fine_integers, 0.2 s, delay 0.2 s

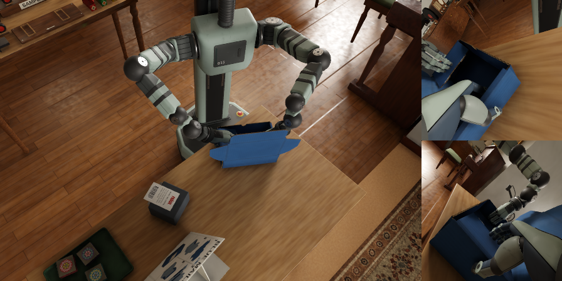R 476 -121 850, 3 23 -97, 15 96 23, 59, tips 13 4 105, 18 75 105, 4 76 106, -11 75 102. L 497 87 807, 2 29 -96, 24 93 29, 4, tips 13 -33 103, 17 -50 104, 3 -49 103, -11 -46 99. Base. Camera 1161 -399 2017, -52 16 -84, 28 96 1
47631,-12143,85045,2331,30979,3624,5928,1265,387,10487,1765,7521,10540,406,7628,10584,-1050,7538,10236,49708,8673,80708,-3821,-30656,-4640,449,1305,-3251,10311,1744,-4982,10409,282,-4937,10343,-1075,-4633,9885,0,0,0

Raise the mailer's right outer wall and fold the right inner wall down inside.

47673,-12095,83847,2349,31236,1404,5897,1281,400,10477,1770,7502,10542,306,7534,10585,-1057,7550,10240,49598,8806,80393,-3798,-30580,-4831,0,1673,-6433,8411,1666,-3361,9695,319,-4532,10194,-916,-3945,9590,3,10,-2
